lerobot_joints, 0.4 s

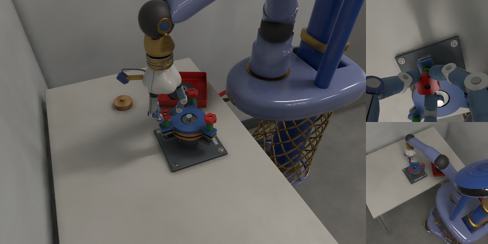R joints -49 34 -38 83 21 71 147, 526 210 144, 0 0 -100, -74 -67 0, 25, tips 0 -19 146, 20 1 144, -16 16 146. Torso joints 498. Camera 673 758 647, -25 -68 -69, -94 35 -1
{"j1.pos": -49.1, "j2.pos": 34.1, "j3.pos": -37.6, "j4.pos": 82.5, "j5.pos": 21.4, "j6.pos": 70.9, "j7.pos": 146.9, "grip.pos": 18, "thumb_x.pos": 0.0, "thumb_y.pos": -19.4, "thumb_z.pos": 145.5, "index_x.pos": 19.8, "index_y.pos": 0.9, "index_z.pos": 144.2, "middle_x.pos": -15.7, "middle_y.pos": 15.7, "middle_z.pos": 146.1, "t1.pos": 498.1}

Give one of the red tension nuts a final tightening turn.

{"j1.pos": -49.3, "j2.pos": 33.9, "j3.pos": -37.7, "j4.pos": 82.7, "j5.pos": 21.3, "j6.pos": 70.8, "j7.pos": 147.3, "grip.pos": 22, "thumb_x.pos": 0.0, "thumb_y.pos": -22.4, "thumb_z.pos": 146.1, "index_x.pos": 22.3, "index_y.pos": 2.8, "index_z.pos": 144.6, "middle_x.pos": -19.4, "middle_y.pos": 16.8, "middle_z.pos": 146.2, "t1.pos": 498.2}
